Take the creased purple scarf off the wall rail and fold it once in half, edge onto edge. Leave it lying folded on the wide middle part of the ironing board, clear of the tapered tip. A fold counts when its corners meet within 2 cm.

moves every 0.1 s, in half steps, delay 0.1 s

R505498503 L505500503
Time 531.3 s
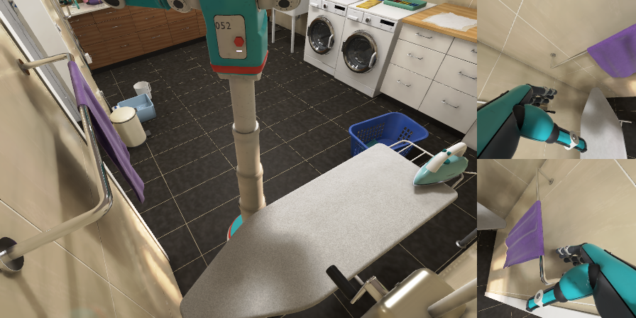C546 R399538436500600500474500403063t510492581i514569582m503570583r492570580l481569568e403545484 L471522408500600500525500597063t510508581i514431582m503430583r492430580l481431568e528503422

R505502503 L505504503
R503512502e499514497 L503512502e492522486
R503524502e499526497 L503524502e486542480
R503536502e499538497 L503536502e486554480
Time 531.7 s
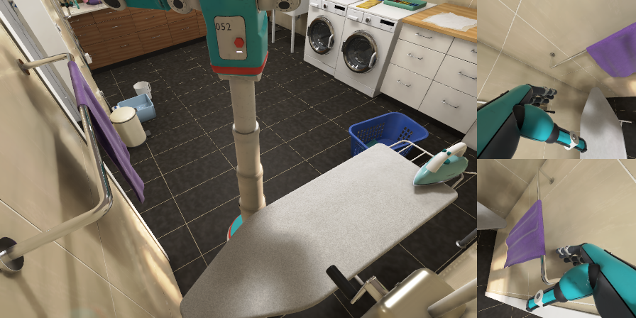C546 R399540436500600500474500403063t510492581i514569582m503570583r492570580l481569568e403548483 L471525408500600500525500597063t510508581i514431582m503430583r492430580l481431568e527507420

R503546502e500548500 L503546502e489558480
R505548503e500550500 L505550503e490558481
R505546503e498548499 L505548503e493554484
R505540503e499542497 L505540503e492548491
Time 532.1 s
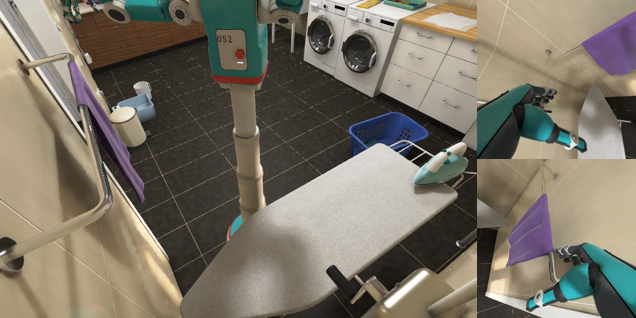C546 R399551436500600500474500403063t510492581i514569582m503570583r492570580l481569568e403558483 L471535408500600500525500597063t510508581i514431582m503430583r492430580l481431568e525519416

R505538503e499540497 L505538503e491548492
R505536503e499538497 L505538503e491548495
R503542502e499542497 L505542503e491552492
R503542502e500544500 L503542502e491552492
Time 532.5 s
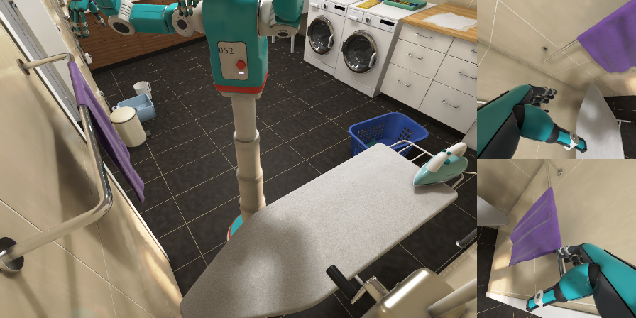C546 R399558436500600500474500403063t510492581i514569582m503570583r492570580l481569568e403564483 L471543408500600500525500597063t510508581i514431582m503430583r492430580l481431568e525527415

R503540502e501542498 L503542502e491550492
R505538503e499540497 L505540503e492548493
R505540503e499542497 L505540503e492548493
R505538503e499540497 L504540505e490548494
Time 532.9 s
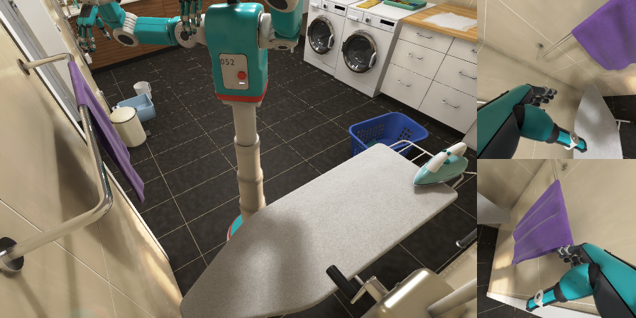C546 R399569436500600500474500403063t510492581i514569582m503570583r492570580l481569568e403576483 L471553408500600500525500597063t510508581i514431582m503430583r492430580l481431568e523540413

R503538502e499540497 L502540504e490550494
R503538502e499540497 L503538502e490550494
R503532502e500532500 L503530502e491544499
R505518503e500520500 L505518503e494530503
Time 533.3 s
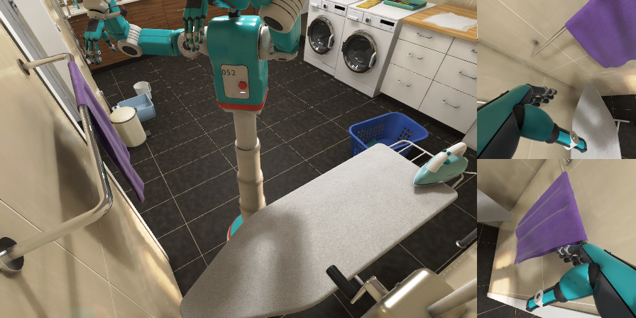C546 R399577436500600500474500403063t510492581i514569582m503570583r492570580l481569568e403584482 L471561408500600500525500597063t510508581i514431582m503430583r492430580l481431568e522550413

L505508503
hold
hold
hold
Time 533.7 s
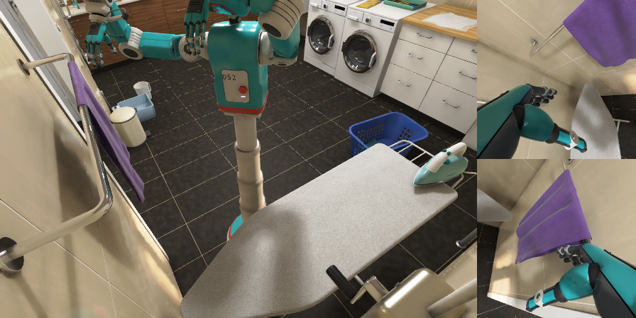C546 R399577436500600500474500403063t510492581i514569582m503570583r492570580l481569568e403585482 L471562408500600500525500597063t510508581i514431582m503430583r492430580l481431568e522551413

R500504504500496500500t500502501i500498501m500498500r500498500l500498501 L503504502502502504500t500498501i500502501m500502500r500502500l500502501
R497506505499492502500t500512501i500488501m500488500r500488500l500491504 L502508501506506506500t500488501i500512501m500512500r500512500l500509504e509502496
R493510508501488503500m500488500r500488500 L502512501511512509500m500512500r500512500e517506491
R489514512501482503500t500511500i500490500m500488500r500489500l500493503 L501518503515516513500t500489500i500510500m500512500r500511500l500507503e516520481
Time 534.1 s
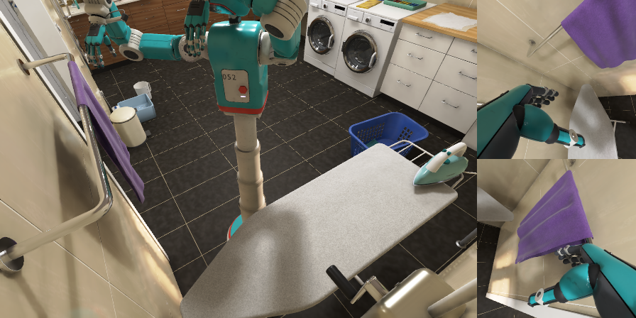C546 R398578436500600500478500402053t510499583i514562584m503563583r492563581l481563570e403586482 L471563408497600503528498596053t510501583i514438584m503437583r492437580l481437570e523552412

R486520513501476503500t500509499i500492499m500488500r500488500l501491501 L500524500519520518500t500498499i500501499m500505500r500505500l500506501e514534471
R481524512502474504500t500511500i500490500m500489500r500489500l501493501 L499526497521522519500t500497500i500503500m500504500r500504500
R479526513500474504500t500505500i500496500m500495500r500495500 L499524497522522522500t500494500i500501500m500501500
R480526514500472504500t500504500i500495500m500497500r500497500l500496500 L502524497521522524500t501481497i500509499m500505499
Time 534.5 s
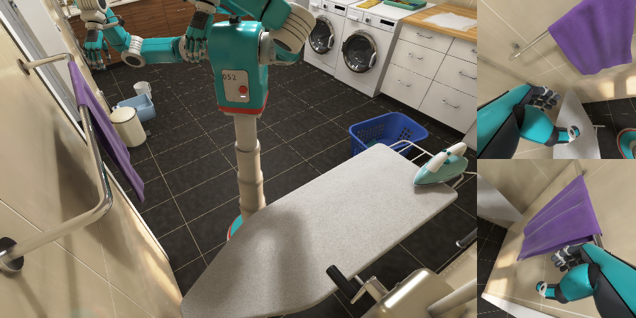C546 R394583438497600501495501400028t510512582i514550583m503549583r492549581l482553572e402591480 L470568408486597519543489589040t510494582i514444583m503445583r492445580l481444572e527558407

R481528512498470503500t500504499i500496499m500498499l500495500 L503522495522520526500t500494500i500503500m500502500
R482530511495472504500t501516496i500490498m500495499 L503518495521518528500t500504500i500500499m500499500
R483532509495472504500t500505499i500496499m500498499e505516512 L505516491520516530500i500497500m500498500
R483534509495472504500t500497501i500502501m500501501e505514515 L507516488519514532500
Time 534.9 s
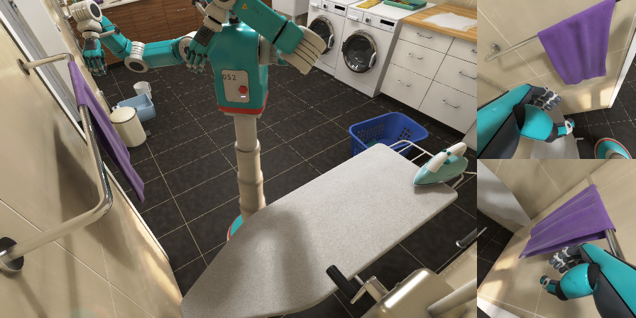C546 R389589440495600497516498401013t510521581i514543582m503545582r492547581l482549572e403597481 L469572406472589536558486580031t510488582i514447582m503447583r492446580l481444572e533568402

R483534509493472505500m500502501e504514509 L511516485519512532500
R485534505493472505500e504512509 L512516484518508533500
R486536504492472507500i500501500e506514510 L512516479517506535500
R488538505490472506500e506512510 L513516478517504535500
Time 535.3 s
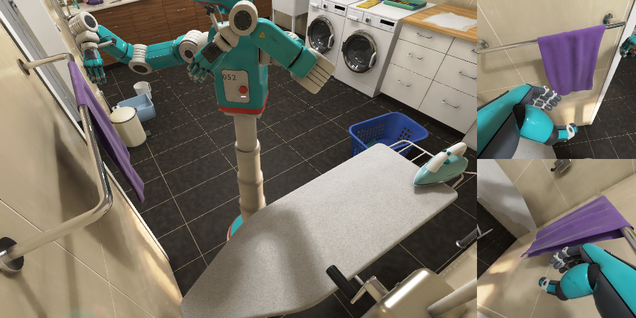C546 R384598441492599490539494408022t510515582i514547583m503547583r492547581l482548572e404601484 L470576402453572552568492573035t510492582i514446583m503446582r492446580l481444572e541583399

R489538503488472505500e506510510 L515516474515502534500
R491538504487474506500e505508512 L519518472514500536500
R492540502484474507500 L520520470514496536500
R494540499484474507500 L522522466514492536500
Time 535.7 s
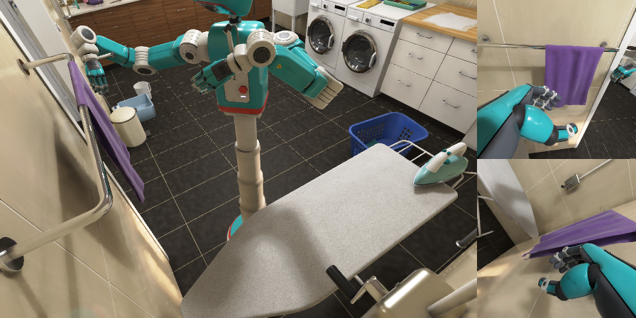C546 R381606441492598480555488417022t510515582i514547583m503547583r492547581l482548572e406603486 L472579397439554558569500572035t510492582i514446583m503446582r492446580l481444572e546592400

R497540498484474507500 L526524464514490536500
R498542496483474506500e504508505 L527528462515488534500
R500544496482474508500e504508505 L530532460513486533500
R500544496481474510500e504512500 L531536458511484532500
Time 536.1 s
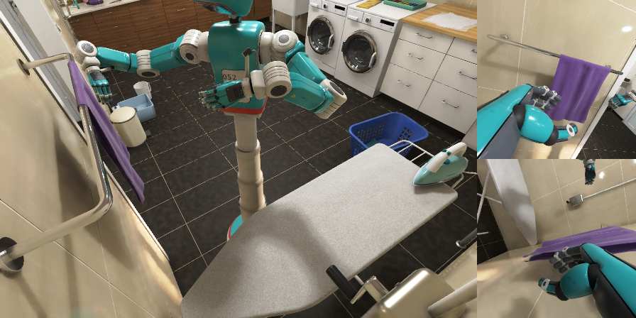C546 R380616439492593465572481434022t510515582i514547583m503547583r492547581l482548572e407607487 L477584387422527557561510579035t510492582i514446583m503446582r492446580l481444572e554607407

R504544493479474509500 L534540457511480532500
R505546491479476509500 L537544457512478530500
R509546489476476509500 L541548457512476528500
R510546487475476511500 L546554457511474525500
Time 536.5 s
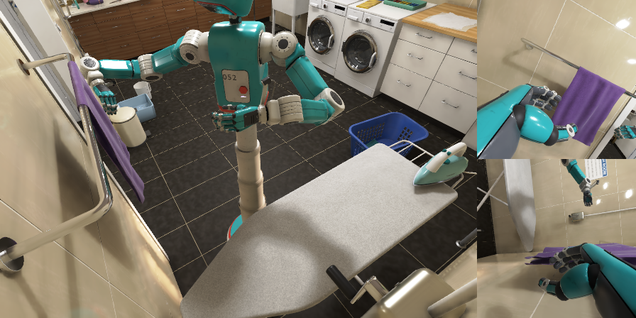C546 R380626436495586449585477452022t510515582i514547583m503547583r492547581l482548572e409611486 L484593377411503545545515588035t510492582i514446583m503446582r492446580l481444572e556618414

R512546486474476513500 L550560457512472523500
R515546486472478512500 L554564459513470521500
R519548483472478512500 L558570464512468516500
R522548483471478513500 L562574469511466513500
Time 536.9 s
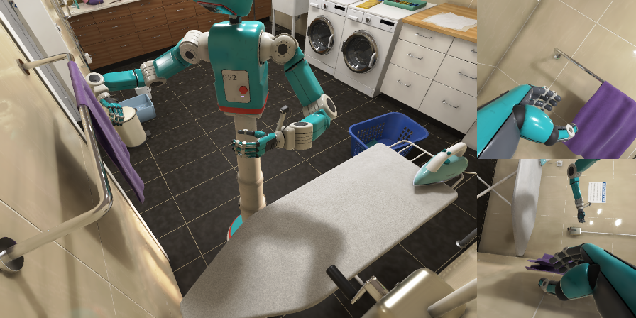C546 R382635433497575434592476469022t510515582i514547583m503547583r492547581l482548572e410615484 L494605368404487526525512596035t510492582i514446583m503446582r492446580l481444572e555626421

R524546482470480512500 L566576474512466511500
R525542480470480512500 L567576476514468508500
R524538482474482513500 L561568482511470504500
R521532484477486512500 L554558487510474503500
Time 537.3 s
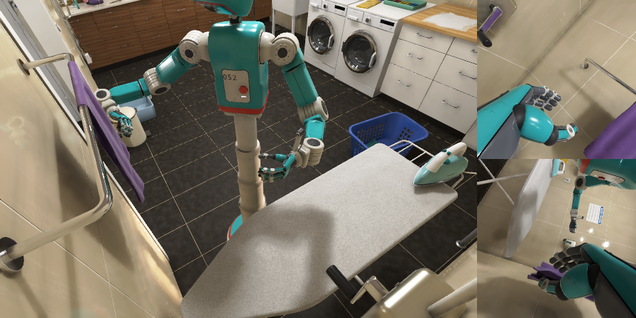C546 R387644428502559419597481489022t510515582i514547583m503547583r492547581l482548572e413621479 L507621361402479501500504600035t510492582i514446583m503446582r492446580l481444572e552634430

R516522488482490508500 L541542494505482503500
R513512494488494505500 L527526497503490502500
R508506498 L513512498502494501500
L506504501
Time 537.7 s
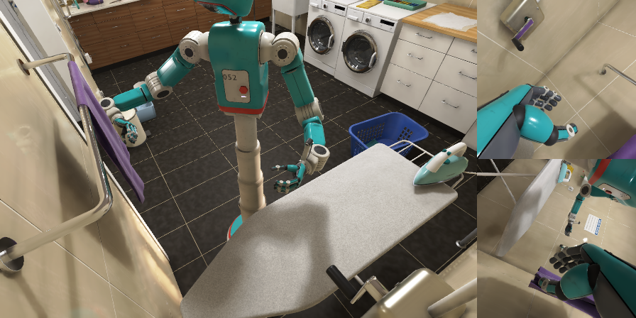C546 R389649425505550413599485497022t510515582i514547583m503547583r492547581l482548572e414623476 L514629359403478488488500599035t510492582i514446583m503446582r492446580l481444572e550636434

hold
hold
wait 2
R504496505 L503498502
R506496506 L505496503
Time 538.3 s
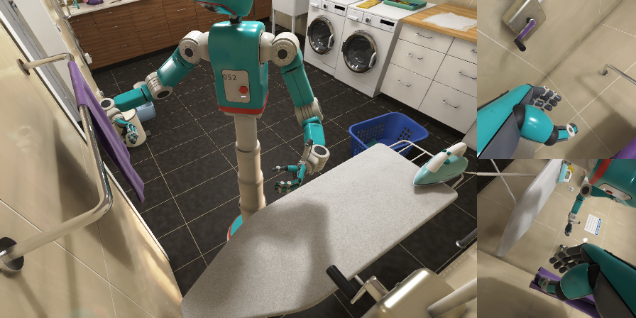C546 R389649425505550413599485497022t510515582i514547583m503547583r492547581l482548572e414623476 L514629359403478488487500599035t510492582i514446583m503446582r492446580l481444572e550636434

hold
hold
hold
R503498495
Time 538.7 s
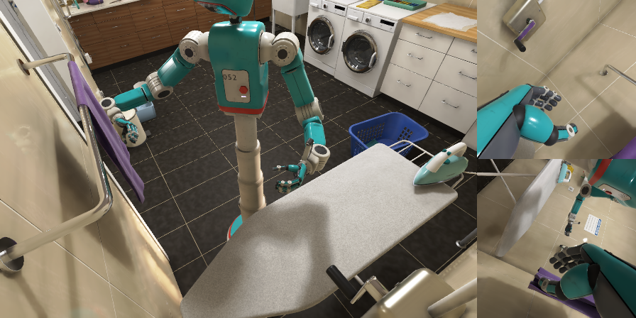C546 R390649426505550413599485497022t510515582i514547583m503547583r492547581l482548572e415624477 L515629359403478488487500599035t510492582i514446583m503446582r492446580l481444572e550636435

R505498487
R508500479
R510500471
R513500466
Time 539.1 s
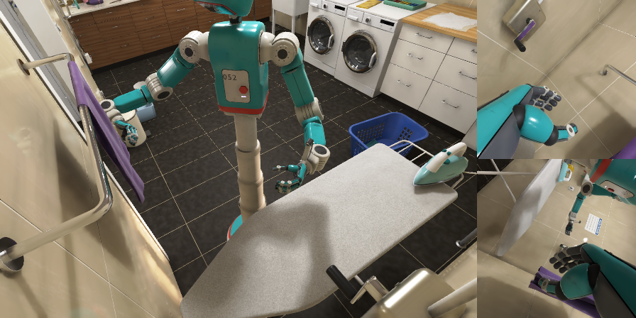C546 R390649422505550413599485497022t510515582i514547583m503547583r492547581l482548572e415624475 L515629359403478488487500599035t510492582i514446583m503446582r492446580l481444572e550636434

R517500463
R516500468
R517500475
R513500485
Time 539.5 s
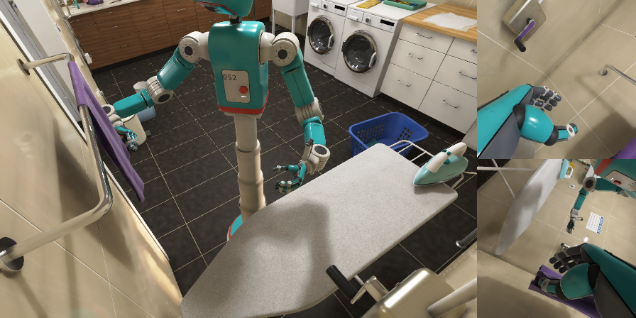C546 R393649414505550413599485497022t510515582i514547583m503547583r492547581l482548572e416625470 L515629359403478488487500599035t510492582i514446583m503446582r492446580l481444572e550636435

R509500492
R506500497
hold
hold
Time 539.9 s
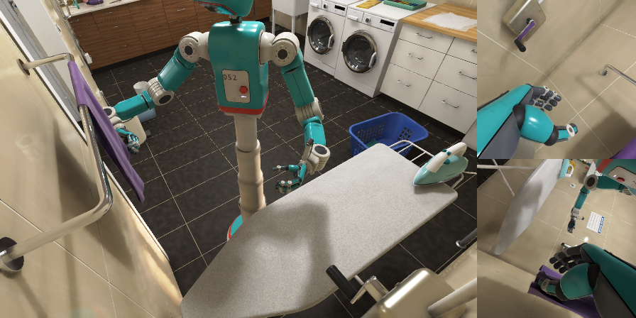C546 R394650412505550413599485497022t510515582i514547583m503547583r492547581l482548572e416626469 L515629359403478488487500599035t510492582i514446583m503446582r492446580l481444572e550636435

hold
Rt500506500i500494500m500495500r500494500l500497500
hold
Rt500506500i500494500m500494500r500494500l500496500
Rt500505500i500494500m500494500r500494500l500495500
Rt500505500i500494500m500494500r500494500l500495500
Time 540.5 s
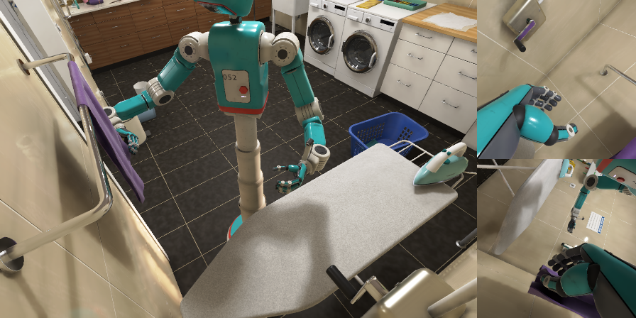C546 R394650412505550413599485497011t510520582i514541583m503542583r492542581l482545572e416626469 L515629359403478488487500599035t510492582i514446583m503446582r492446580l481444572e550636435

Rt500505500i500494500m500494500r500494500l500494500
Rt500505500i500494499m500494499r500494499l500494500
Rt500506500i500494499m500494500r500494499l500494500
Rt500507500i500493498m500494500r500494500l500494499
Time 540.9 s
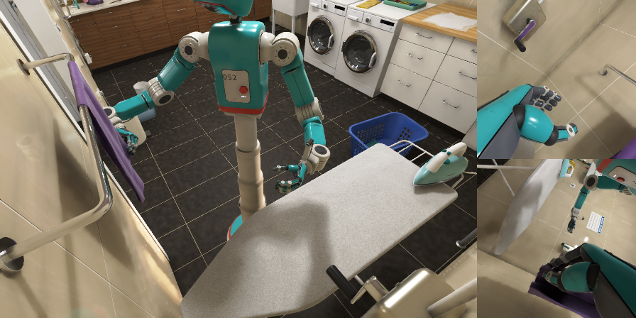C546 R394650412505550413599485497000t510525583i514535583m503535583r492534581l482538573e416626469 L515629359403478488487500599035t510492582i514446583m503446582r492446580l481444572e550636435

Rt500508499l500494500
Rt500509498i499494498m500496498l501495500
Rt501516495i498491496m501494497
Rt501517495
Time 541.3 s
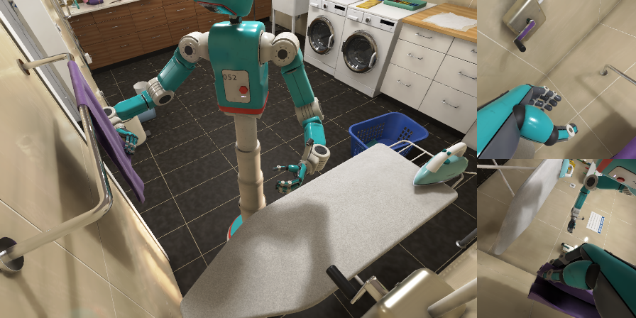C546 R394650412505550413599485497000t510525584i515534583m502531584r492529581l482531573e416626469 L515629359403478488487500599035t510492582i514446583m503446582r492446580l481444572e550636435

hold
hold
Ri497490496
hold
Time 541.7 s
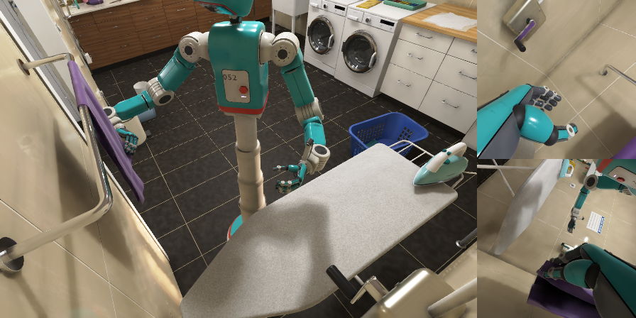C546 R394650412505550413599485497000t510526583i516534583m503531584r492528581l483530572e416626469 L515629359403478488487500599035t510492582i514446583m503446582r492446580l481444572e550636435

Rt501516495
hold
hold
hold
